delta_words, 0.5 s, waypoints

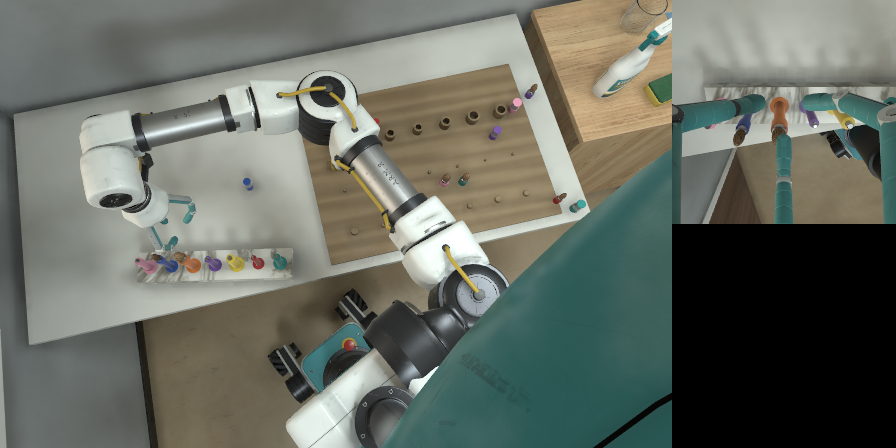R -340 1006 262, 2 100 1, 88 -1 -47, 39, tips 0 -26 199, 22 13 199, -23 13 199. Base. Camera 1212, 0 97 26, 100 0 0

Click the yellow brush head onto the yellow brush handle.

R right 169 down 4 away 110 tipaway 0 open 6t500497500i502501500m498501500 B500500500
